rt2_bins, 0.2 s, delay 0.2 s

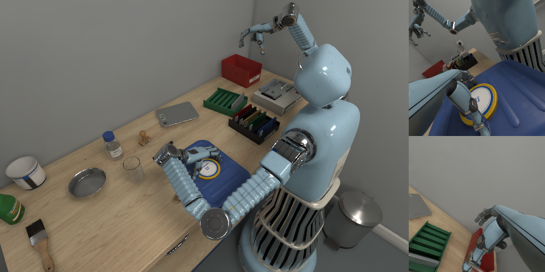R 549 -239 1247, 0 0 -100, 100 0 0, 108, tips 16 23 127, 26 155 127, 7 155 127, -9 63 74, -21 60 68. L 334 291 934, -12 0 -99, 0 100 0, 108, tips 16 -12 120, 25 -166 121, 7 -166 121, -12 -167 116, -29 -164 95. Camera -133 725 1736, 54 -49 -69, -69 -72 -2

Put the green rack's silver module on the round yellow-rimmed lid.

0 128 131 122 128 128 129 23 128 135 129 128 118 128 128 118 128 128 128 128 128 128 127 128 128 135 128 128 128 0 128 128 128 128 128 128 128 128 128 128 128 128 128 128 128
